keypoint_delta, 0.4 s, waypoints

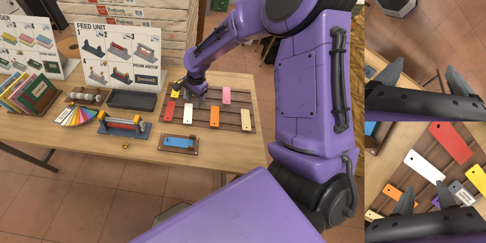R 51 537 469, 0 100 -1, -69 0 72, 49. L -516 363 26, 0 100 0, -89 0 -45, 94. Base. Head -27 56. Camera 617, 0 83 56, 100 0 0

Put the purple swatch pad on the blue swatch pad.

R534503580519500529484499473 L500500500 B500500500
